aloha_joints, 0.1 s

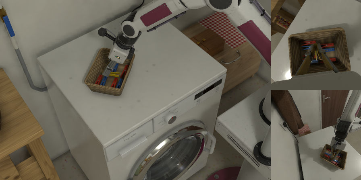R joints -34 38 93 10 23 -17, 565 393 896, 32 30 -90, 68 -73 0, 13. Camera -324 826 1950, 54 -34 -77, -58 -81 -5
[-0.596, 0.671, 1.626, 0.177, 0.401, -0.302, 0.09]

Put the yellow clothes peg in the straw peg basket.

[-0.598, 0.686, 1.635, 0.186, 0.377, -0.310, 0.00]
